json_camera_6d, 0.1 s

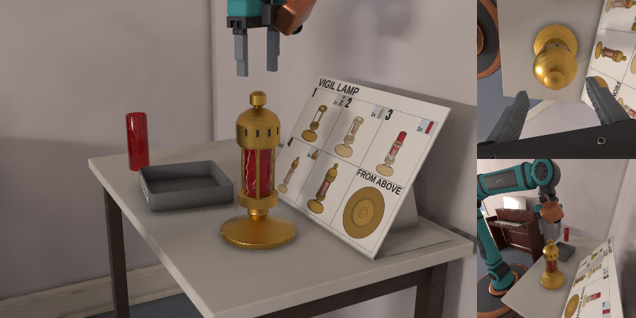R 35 -169 1039, 1 96 29, 70 -22 68, 70. Camera 482, -1 -95 -30
{"arm": {"position": [0.035, -0.169, 1.039], "rotation": [-0.713, -0.198, 0.672, 0.701, -0.219, 0.679], "gripper": 0.070}}

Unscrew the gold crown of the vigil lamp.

{"arm": {"position": [0.036, -0.168, 1.040], "rotation": [-0.713, -0.198, 0.672, 0.701, -0.219, 0.679], "gripper": 0.059}}
